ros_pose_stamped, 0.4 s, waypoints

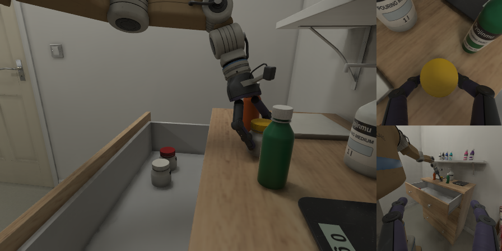R 277 -96 1120, 5 100 -7, 100 -5 1, 126, tips 0 -74 146, 0 74 147. L 351 735 982, 50 2 -87, 5 -100 0, 53, tips 0 36 146, 0 -34 146. Camera 618 337 1171, -76 56 -33, 59 80 1
right_pose: {position: {x: 0.2767, y: -0.0958, z: 1.1204}, orientation: {x: -0.528, y: -0.508, z: -0.498, w: 0.465}}
right_gripper: {position: 0.1261}
right_thumb: {thumb_x: 0.0000, thumb_y: -0.0744, thumb_z: 0.1461}
right_index: {index_x: 0.0000, index_y: 0.0736, index_z: 0.1467}
left_pose: {position: {x: 0.3514, y: 0.7354, z: 0.9821}, orientation: {x: -0.966, y: -0.025, z: -0.257, w: 0.006}}
left_gripper: {position: 0.0529}
left_thumb: {thumb_x: 0.0000, thumb_y: 0.0356, thumb_z: 0.1456}
left_index: {index_x: 0.0000, index_y: -0.0339, index_z: 0.1461}

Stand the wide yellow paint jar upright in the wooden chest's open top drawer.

right_pose: {position: {x: 0.2767, y: -0.0960, z: 1.1202}, orientation: {x: -0.527, y: -0.507, z: -0.498, w: 0.465}}
left_pose: {position: {x: 0.3436, y: 0.7356, z: 1.0106}, orientation: {x: -0.966, y: -0.025, z: -0.257, w: 0.006}}
left_gripper: {position: 0.0380}
left_thumb: {thumb_x: 0.0000, thumb_y: 0.0096, thumb_z: 0.1385}
left_index: {index_x: 0.0000, index_y: 0.0051, index_z: 0.1321}
